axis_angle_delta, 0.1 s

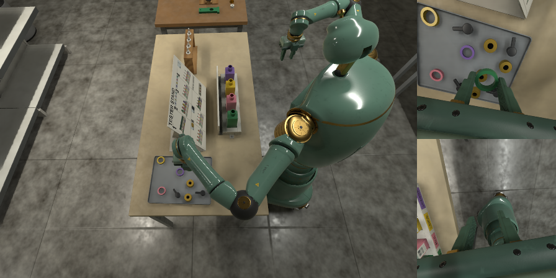R 370 -223 201, 0 0 -100, -58 -81 0, 40. L 328 544 127, 1 1 -100, -71 -70 -2, 39. Base. Camera 6 709 1071, 34 -31 -89, -72 -70 -3

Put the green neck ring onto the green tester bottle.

right position: 0.0 0.0 0.0; rotation: 0.83 0.25 -0.50 0.1
left position: -1.8 -4.0 2.2; rotation: -0.66 0.74 -0.08 0.7; gripper: 3.5
base: 0.0 0.0 0.0
